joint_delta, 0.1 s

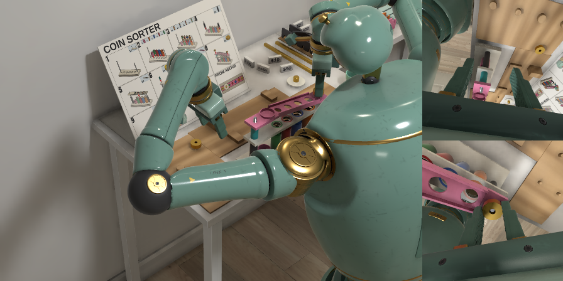R joints 123 36 -85 131 -105 112 17, 371 -112 151, -2 0 -100, 66 -75 -2, 27. L joints 128 76 -80 130 162 -113 9, 373 250 210, 0 -34 -94, 100 0 0, 55. Torso joints 184. Base. Camera -605 1068 1241, 59 -49 -64, -64 -77 0

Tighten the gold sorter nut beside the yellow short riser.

R488499513500486518693497 L500500500500500500500500 B500500500
